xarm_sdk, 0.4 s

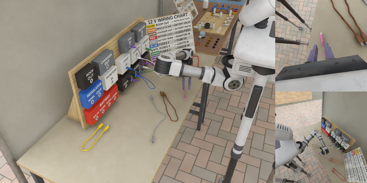R 509 -122 57, -20 45 -87, 91 41 0, 24. Base. Camera 145 1166 1051, 39 -69 -61, -88 -46 -4
arm.set_servo_cartesian([509.2, -122.2, 57.3, 179.8, -29.7, 114.0])
arm.set_gripper_position(187)
base.move(0.0, 0.0, 0.0)

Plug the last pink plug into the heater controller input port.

arm.set_servo_cartesian([507.7, -119.4, 54.1, 179.9, -29.7, 114.0])
